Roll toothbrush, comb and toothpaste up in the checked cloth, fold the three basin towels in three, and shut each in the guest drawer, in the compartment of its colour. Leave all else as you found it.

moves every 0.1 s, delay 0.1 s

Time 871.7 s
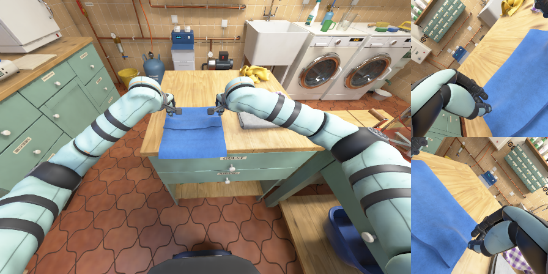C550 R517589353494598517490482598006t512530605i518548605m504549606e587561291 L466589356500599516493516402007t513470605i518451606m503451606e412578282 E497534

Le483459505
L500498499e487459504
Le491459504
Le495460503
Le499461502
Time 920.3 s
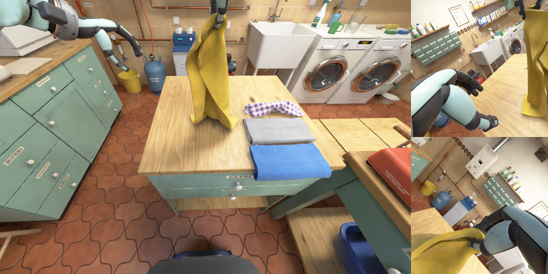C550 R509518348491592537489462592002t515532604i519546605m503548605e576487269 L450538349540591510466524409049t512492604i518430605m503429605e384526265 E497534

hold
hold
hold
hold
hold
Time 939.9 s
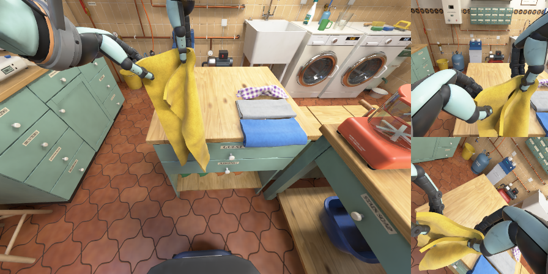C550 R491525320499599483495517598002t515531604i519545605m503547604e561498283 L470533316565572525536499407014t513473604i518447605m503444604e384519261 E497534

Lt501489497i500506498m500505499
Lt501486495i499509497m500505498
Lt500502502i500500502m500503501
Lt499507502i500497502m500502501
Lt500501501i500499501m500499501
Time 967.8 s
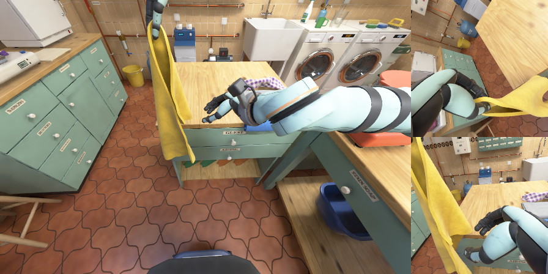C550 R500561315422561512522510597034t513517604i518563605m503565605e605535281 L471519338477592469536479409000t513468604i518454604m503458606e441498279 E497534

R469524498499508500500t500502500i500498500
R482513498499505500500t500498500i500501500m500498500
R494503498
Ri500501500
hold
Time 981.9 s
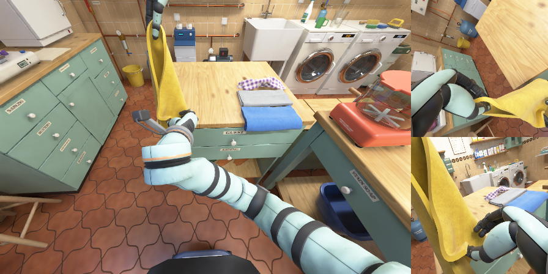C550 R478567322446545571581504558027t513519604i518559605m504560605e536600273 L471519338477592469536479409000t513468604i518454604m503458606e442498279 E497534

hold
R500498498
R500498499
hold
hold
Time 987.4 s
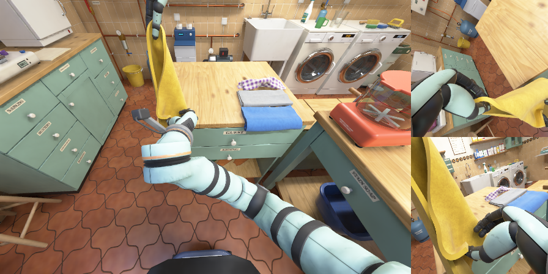C550 R478567322446545571581504558027t513519604i518559605m504560605e536600273 L471519338477592469536479409000t513468604i518454604m503458606e442498279 E497534

hold
hold
hold
hold
hold
R505503495t500499500i500501500
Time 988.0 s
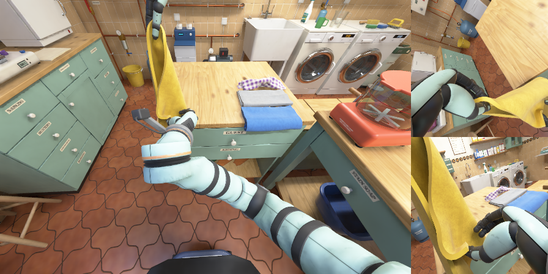C550 R478567322446545571581504558027t513519604i518559605m504560605e536600273 L471519338477592469536479409000t513468604i518454604m503458606e442498279 E497534

R509507491m500501500
R510508490
R509506488t500499500
R508493479501499501500
R505478473502498501500e488501493
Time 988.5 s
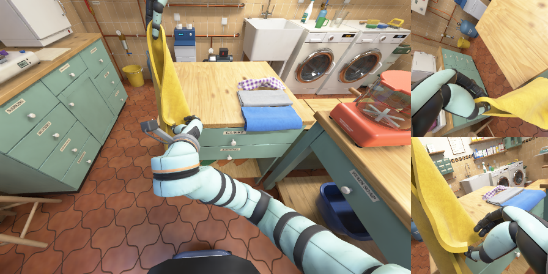C550 R482571318446545571581504558029t513519604i518560605m503561605e539604270 L471519338477592469536479409000t513468604i518454604m503458606e442498279 E497534

R500469485502499501500e483489504
R496464500502499501500e483481513
R496464508501498501500e485477517
R498464510501499501500e489476518
R498466511502499501500e493475518
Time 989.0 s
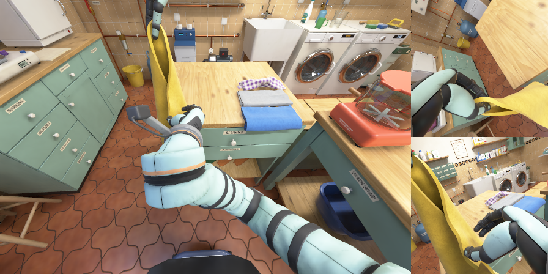C550 R482555313443542571579504561029t513518604i518560605m503561605e530598272 L471519338477592469536479409000t513468604i518454604m503458606e442498279 E497534

R498468512502499501500e498475519
R498470513502499501500e501475519
R498472512502499501500e502476518
R499482507e503485512
Re504495506
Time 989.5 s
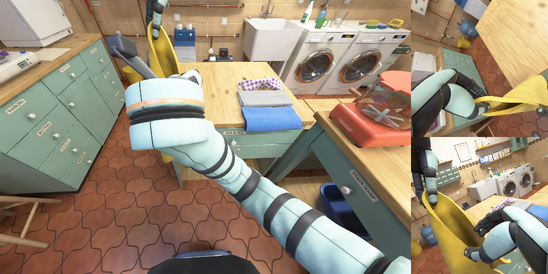C550 R481539321441539571578504563030t513518604i518560605m503561605e527585281 L471519338477592469536479409000t513468604i518454604m503458606e442498279 E497534

hold
hold
hold
hold
hold
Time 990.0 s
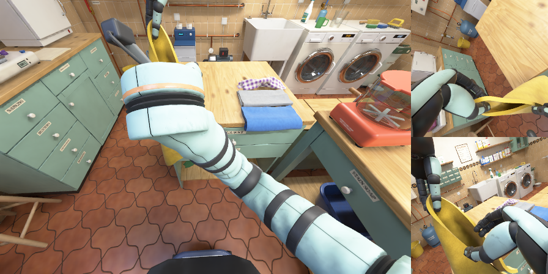C550 R480537321441539571578504563030t513518604i518560605m503561605e527583282 L471519338477592469536479409000t513468604i518454604m503458606e442498279 E497534

hold
hold
hold
hold
hold
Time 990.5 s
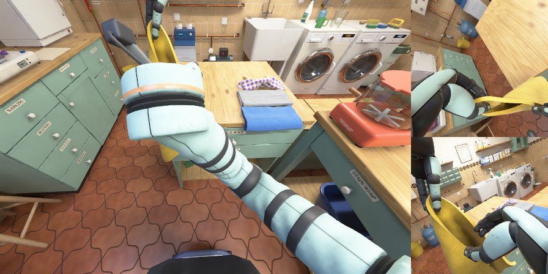C550 R480537321441539571578504563030t513518604i518560605m503561605e527583282 L471519338477592469536479409000t513468604i518454604m503458606e442498279 E497534

hold
hold
hold
hold
hold
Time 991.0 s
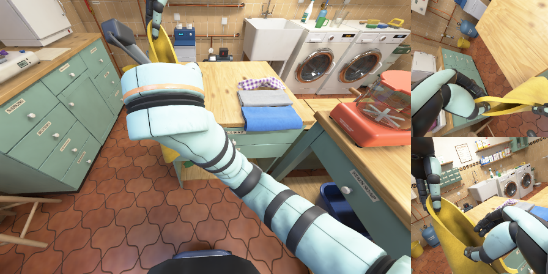C550 R480537321441539571578504563030t513518604i518560605m503561605e527583282 L471519338477592469536479409000t513468604i518454604m503458606e442498279 E497534

hold
hold
hold
hold
hold
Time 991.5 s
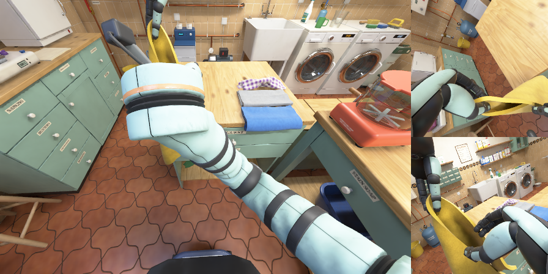C550 R480537321441539571578504563030t513518604i518560605m503561605e527583282 L471519338477592469536479409000t513468604i518454604m503458606e442498279 E497534

hold
hold
hold
hold
hold
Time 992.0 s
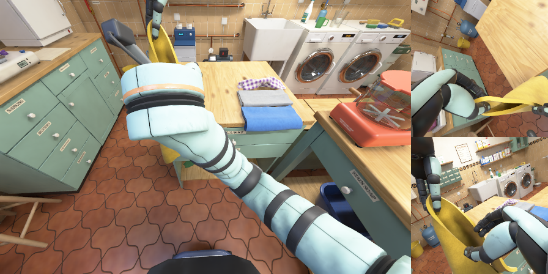C550 R480537321441539571578504563030t513518604i518560605m503561605e527583282 L471519338477592469536479409000t513468604i518454604m503458606e442498279 E497534

hold
hold
hold
hold
hold
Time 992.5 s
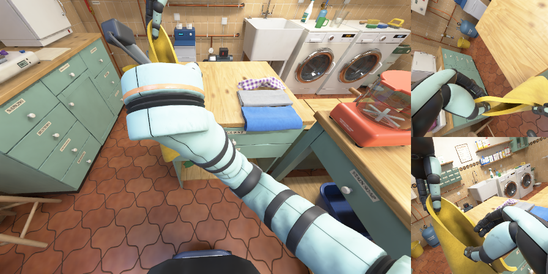C550 R480537321441539571578504563030t513518604i518560605m503561605e527583282 L471519338477592469536479409000t513468604i518454604m503458606e442498279 E497534

hold
hold
hold
hold
hold
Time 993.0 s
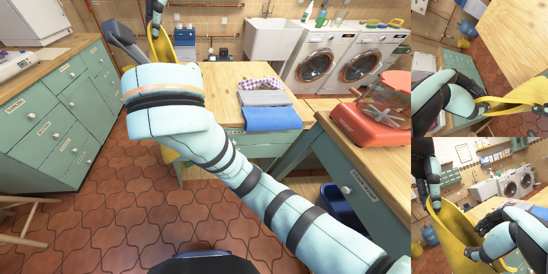C550 R480537321441539571578504563030t513518604i518560605m503561605e527583282 L471519338477592469536479409000t513468604i518454604m503458606e442498279 E497534

hold
hold
hold
hold
hold
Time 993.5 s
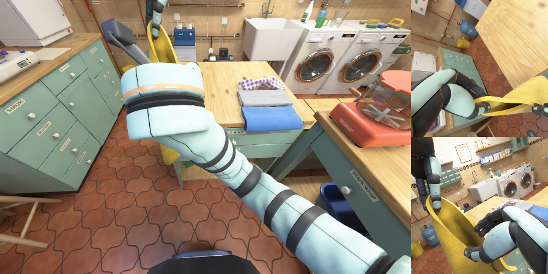C550 R480537321441539571578504563030t513518604i518560605m503561605e527583282 L471519338477592469536479409000t513468604i518454604m503458606e442498279 E497534

hold
hold
hold
hold
hold
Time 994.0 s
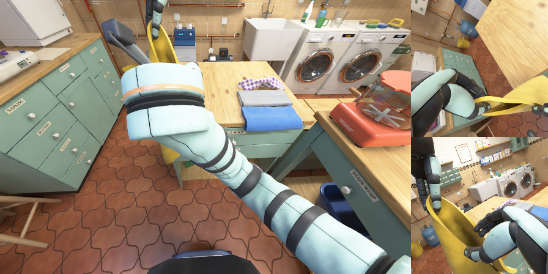C550 R480537321441539571578504563030t513518604i518560605m503561605e527583282 L471519338477592469536479409000t513468604i518454604m503458606e442498279 E497534

hold
hold
hold
hold
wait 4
R503500493t500499500i500501500m500501500
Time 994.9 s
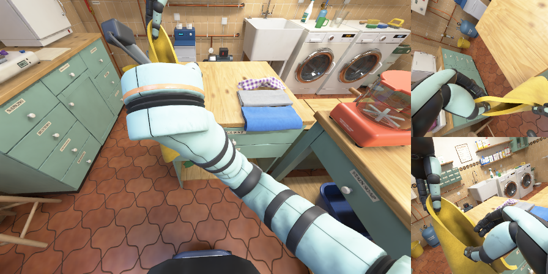C550 R480537321441539571578504563030t513518604i518560605m503561605e527583282 L471519338477592469536479409000t513468604i518454604m503458606e442498279 E497534

R506501488t500498500i500502500m500502500
R508501492
R510502500t500497500i500503500m500502500
R510503503i500502500
R509503503e515502506
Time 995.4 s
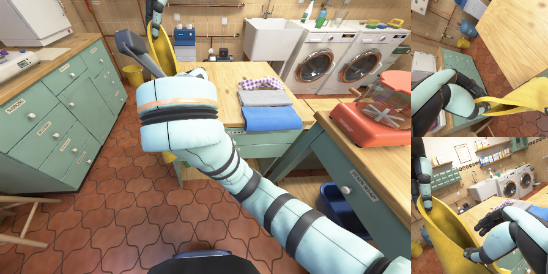C550 R484539319441539571578504563034t512516604i518563605m503563605e527586280 L471519338477592469536479409000t513468604i518454604m503458606e442498279 E497534

R506501501
hold
R500498499
hold
hold
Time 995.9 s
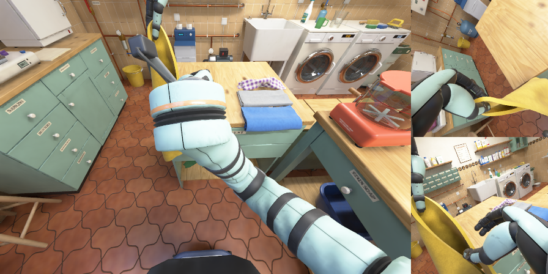C550 R486540320441539571578504563036t512515604i518564605m503563605e530587281 L471519338477592469536479409000t513468604i518454604m503458606e442498279 E497534

hold
hold
hold
hold
hold
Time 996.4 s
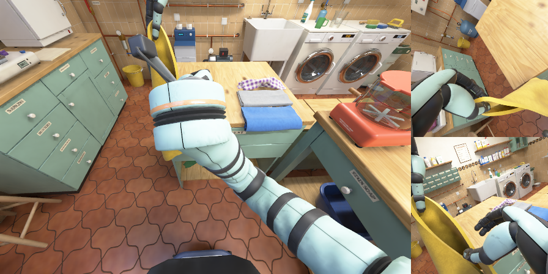C550 R486540320441539571578504563036t512515604i518564605m503563605e530587281 L471519338477592469536479409000t513468604i518454604m503458606e442498279 E497534

hold
hold
hold
hold
hold
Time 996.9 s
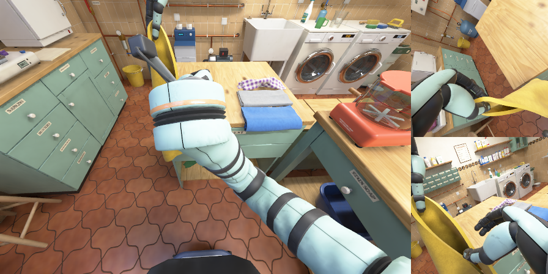C550 R486540320441539571578504563036t512515604i518564605m503563605e530587281 L471519338477592469536479409000t513468604i518454604m503458606e442498279 E497534

hold
hold
hold
hold
hold
hold
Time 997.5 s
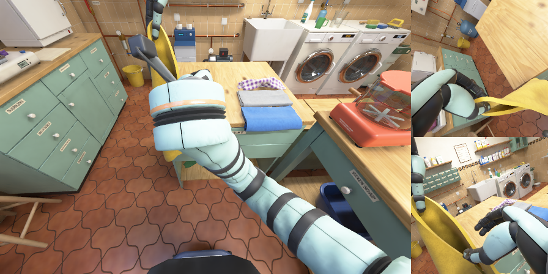C550 R486540320441539571578504563036t512515604i518564605m503563605e530587281 L471519338477592469536479409000t513468604i518454604m503458606e442498279 E497534

hold
hold
hold
hold
hold
hold
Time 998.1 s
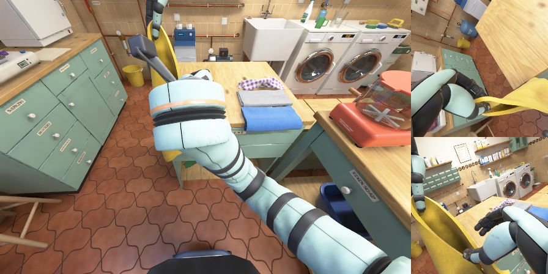C550 R486540320441539571578504563036t512515604i518564605m503563605e530587281 L471519338477592469536479409000t513468604i518454604m503458606e442498279 E497534

hold
hold
hold
hold
hold
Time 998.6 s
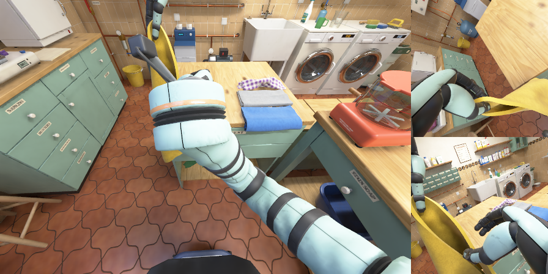C550 R486540320441539571578504563036t512515604i518564605m503563605e530587281 L471519338477592469536479409000t513468604i518454604m503458606e442498279 E497534

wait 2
R498504499t500501500
R496510500t500502500i500498500m500498500
R495511500t501505500i500497500m500499500
R495511501t500502500i500498500m500498500
R496511503t500504500i500498500
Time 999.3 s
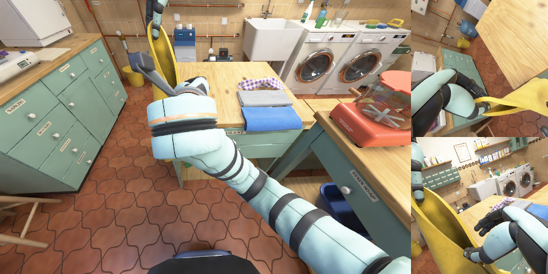C550 R484544321441538571578504563032t513518604i518562605m503562605e533589281 L471519338477592469536479409000t513468604i518454604m503458606e442498279 E497534

R497510505t500508498i500495499m500497499
R498510505t500501500i500499500m500500501e510504501
R499510504t500505499i500496500m500498500e509506499
R501513500t500497501i500500501e508510496
R503515496t500502500i500499500e508515491
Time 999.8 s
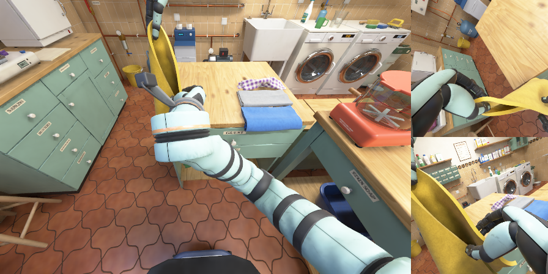C550 R483551324441539571578504563024t513522604i518558605m503560605e537591281 L471519338477592469536479409000t513468604i518454604m503458606e442498279 E497534

R503516493t501507499i500495499m500497499e506517488
R503516491t500501500i500498500m500499500e505516487
R504514492t500498500i500501500m500499500e505516487
R504513493e505515488
R504513492i500502500e505515487
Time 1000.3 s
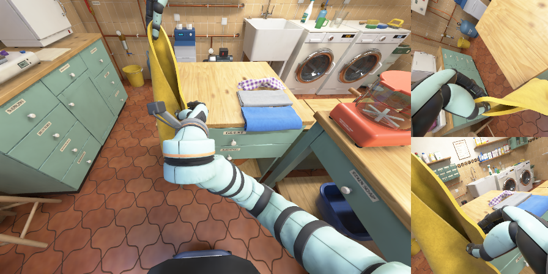C550 R484561320441538571578504563021t513523604i518557605m503558605e539600274 L471519338477592469536479409000t513468604i518454604m503458606e442498279 E497534

R504513493e505513487
R502507495e504507492
hold
hold
hold
hold
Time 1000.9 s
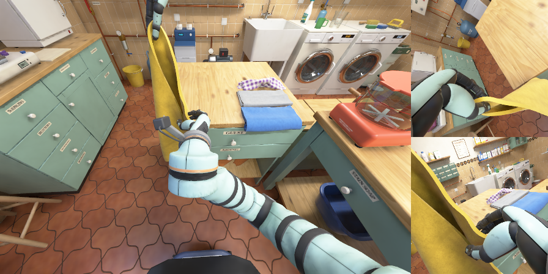C550 R486565318441539571578504563024t513521604i518558605m504558605e541606269 L471519338477592469536479409000t513468604i518454604m503458606e442498279 E497534

hold
Rt500499500
Rt500501500
R501499500t500505499i500497499m500499500
Rt500501500i500498500m500498500
Rt500503500i500498500m500499500
R500498499t501508498i500494499m500497499
Rt500500501i499500500m500500501
Rt500506499i500496499m500498500
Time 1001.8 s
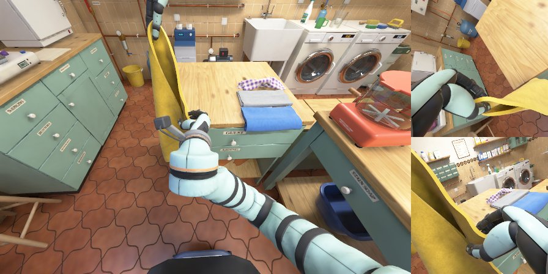C550 R486565318441539571578504563018t513525604i518555605m504556605e541606269 L471519338477592469536479409000t513468604i518454604m503458606e442498279 E497534

Rt499495502i500503501m500501501
Rt500502500i500498500m500499500
R500499500t500498501i500501501m500498500
Rt500501500m500499500
Rt501507498i500497499m500497499
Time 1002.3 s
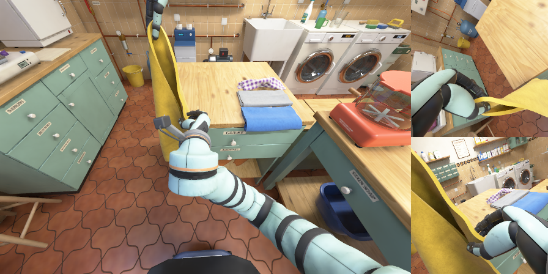C550 R486565319441539571578504563015t513527604i518553605m504555605e541606269 L471519338477592469536479409000t513468604i518454604m503458606e442498279 E497534

R500499499t500501500i500499500m500499500
Rt500506498i500496499m500498499
Rt501510497i500493498m500497499
Rt500499500i500501500m500500501
Rt500501500i500499500m500499500
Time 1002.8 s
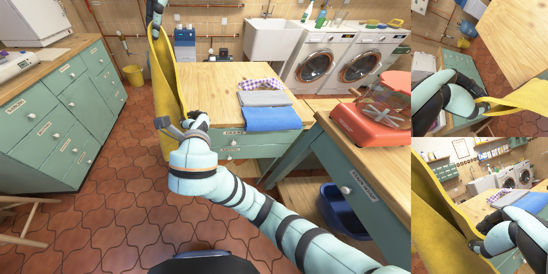C550 R485566319441539571578504563006t513532603i518550604m504552604e541606269 L471519338477592469536479409000t513468604i518454604m503458606e442498279 E497534

Rt501506498i500496499m500497499
Rt501512496i500491497m500495498
hold
R500498500t501511496m500497499
Ri499492497m500497499
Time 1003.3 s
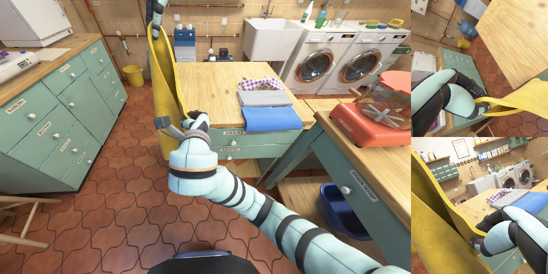C550 R485566319441539571578504563001t514535602i518548604m503550604e541606269 L471519338477592469536479409000t513468604i518454604m503458606e442498279 E497534

hold
R500499500m500496499
hold
Rt501511496
Ri499491497
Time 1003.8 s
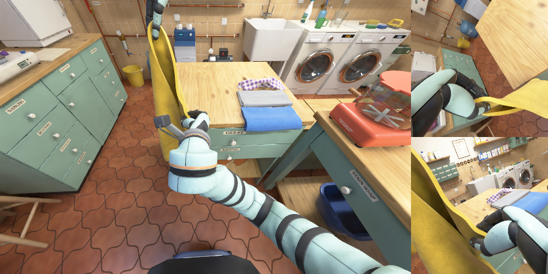C550 R485566319441539571578504563001t513535603i518549604m503549604e541605269 L471519338477592469536479409000t513468604i518454604m503458606e442498279 E497534

hold
hold
Rt501512495m500496499
Ri500490497
hold
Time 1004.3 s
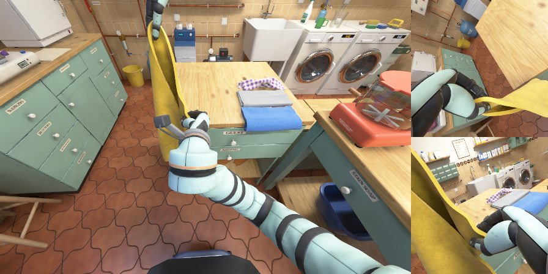C550 R485566319441539571578504563001t513535603i517549604m503549604e541605269 L471519338477592469536479409000t513468604i518454604m503458606e442498279 E497534

Rm501496498
Rt501513495
Ri499490496m501496498
hold
hold
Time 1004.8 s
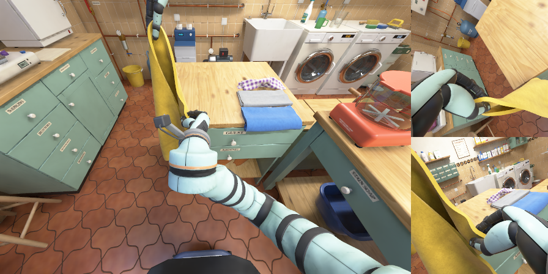C550 R485566319441539571578504563001t513535603i518548605m504548604e541605269 L471519338477592469536479409000t513468604i518454604m503458606e442498279 E497534

hold
hold
hold
hold
hold
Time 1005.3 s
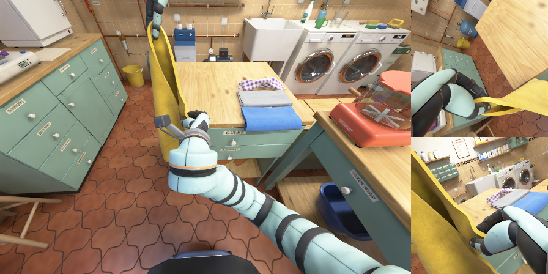C550 R485566319441539571578504563001t513535603i517548605m504548604e541605269 L471519338477592469536479409000t513468604i518454604m503458606e442498279 E497534

hold
hold
hold
hold
hold
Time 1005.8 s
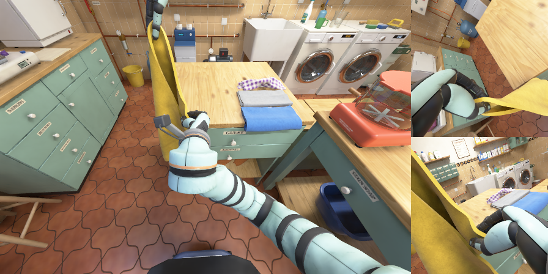C550 R485566319441539571578504563001t513535603i517548605m504548604e541605269 L471519338477592469536479409000t513468604i518454604m503458606e442498279 E497534

hold
hold
hold
hold
hold
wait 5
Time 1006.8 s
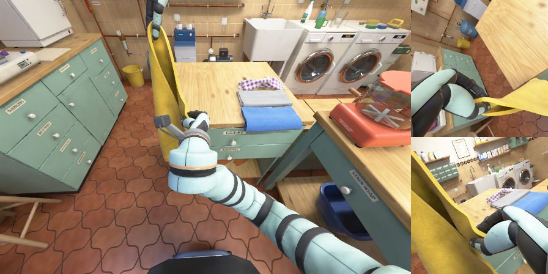C550 R485566319441539571578504563001t513535603i517548605m504548604e541605269 L471519338477592469536479409000t513468604i518454604m503458606e442498279 E497534

hold
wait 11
R507495502498494498500 L499499498502501496500
R514491505497487496500 L497499498504503492500
R515489506497485495500 L496499498505503491500
R514489507496485495500e521493514 L497499498505503491500
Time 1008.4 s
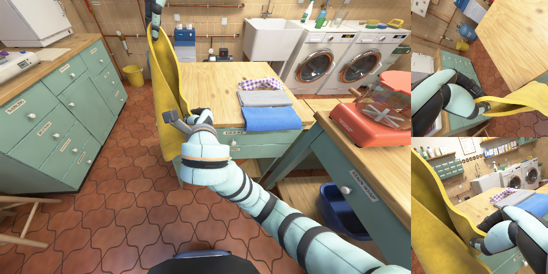C550 R488564320436542564571503570001t513535603i517548605m504548604e545605271 L471520338482594473532479408000t513468604i518454604m503458605e437498279 E497534

R514490507496485495500m500496498e523491515 L497499498505503491500
R514490507497485495500e527488516 L496499499505503491500
R514490506497485495500e531485517 L497500498505503491500
R514489506497485495500t501514494e527484515 L497500498504503491500
R514485506496487492500e516481516 L497499498504503490500
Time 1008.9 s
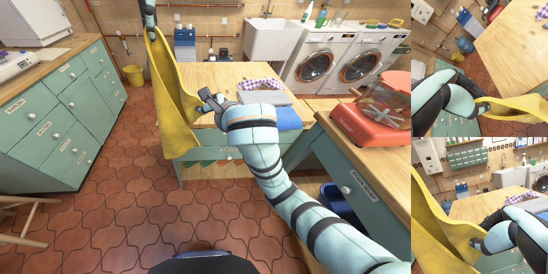C550 R496560323425553540548503588001t513534603i517548605m504548604e558599279 L469521338498598483524484404000t513468604i518454604m503458605e423502279 E497534

R513480507497489489500 L496499498504503489500
R512479508497491488500 L495499498503502489500
R511480508497491487500 L495499498503502489500
R512480508497490487500m500496499 L496499499504503489500
R513481509497490487500e516466515 L496500499504503489500
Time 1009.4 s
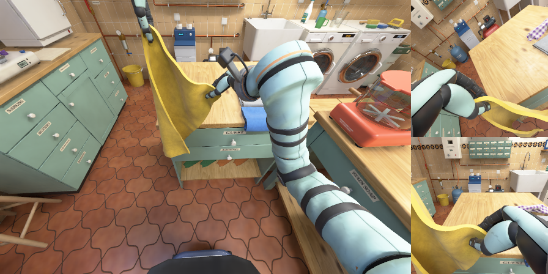C550 R504551327431570520529501596001t513534603i517548605m504548604e564585289 L468522338517598490516487402000t513468604i518454604m503458605e412507278 E497534

R513482510497491488500e519464512 L496500499503502489500
R512482510498492488500e514465510 L496500499503502489500
R508480507498493487500e510463509 L496499499503502490500
R505479505499495486500e510458508 L496499499502502491500
R504478505499496486500e508456505 L497499499502502491500
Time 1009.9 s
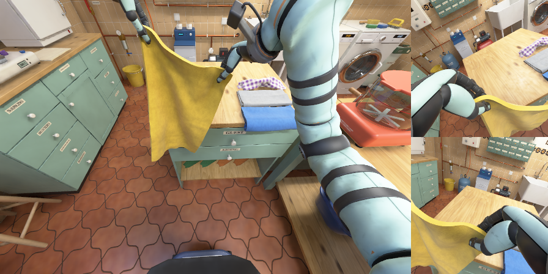C550 R511542333449586505513502599001t513534603i517548605m504547604e573563295 L466523339536593495509491401000t513468604i518454604m503458605e402514276 E497534

R503477504499496486500e503457503 L497499499502502491500
R503476504500496486500e499458501 L497499499502501491500
R503477504500497486500e497460499 L498500499502501491500
R503477504499497486500e494462497 L497499500502502491500
R503479505499496486500e491466496 L497499499502502492500
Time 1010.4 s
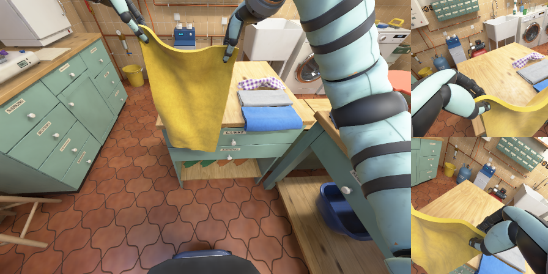C550 R514530336474597500506502600001t513534603i517548605m504547604e576538296 L465524339552586497505493400000t513468604i518454604m503458605e395520274 E497534

R503480504500496486500e489469496 L497498499502501491500
R504481503500497487500e489473495 L497498498502501491500
R503488502500498493500 L499499498501501495500
R501494499
L502499499
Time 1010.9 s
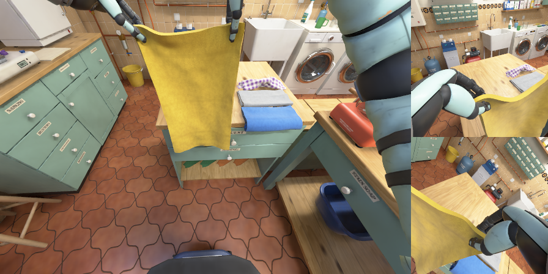C550 R517521339497600497501503600001t514534603i517548605m504547604e571522294 L464524340563577498501496400000t513468604i518454604m503458605e391525272 E497534

hold
hold
hold
hold
L502498498
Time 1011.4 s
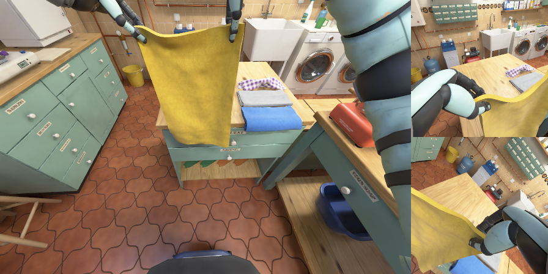C550 R517522339497600497500503600001t514534603i517548605m504547604e571522294 L464524340563577498501496400000t513468604i518454604m503458605e391525272 E497534

hold
L501498499
R501498498500500499500
hold
hold
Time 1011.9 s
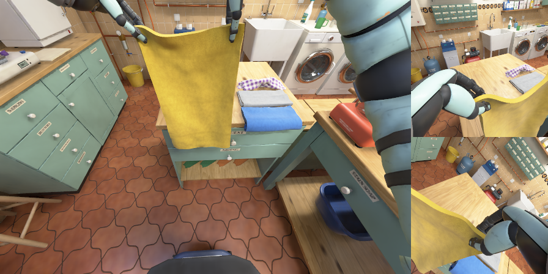C550 R517521339498600497500503600001t514534603i517548605m504547604e571522294 L464524340563577498501496400000t513468604i518454604m503458605e391525272 E497534

hold
hold
hold
hold
hold
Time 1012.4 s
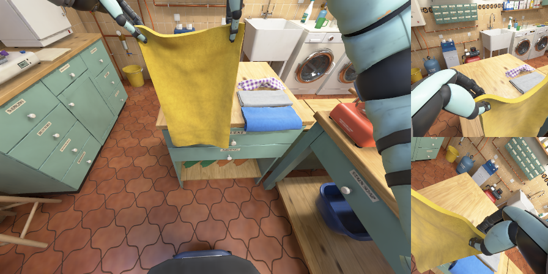C550 R517521339498600497501503600001t514534603i517548605m504547604e571521294 L464524340563577498501496400000t513468604i518454604m503458605e391525272 E497534

hold
hold
hold
hold
hold
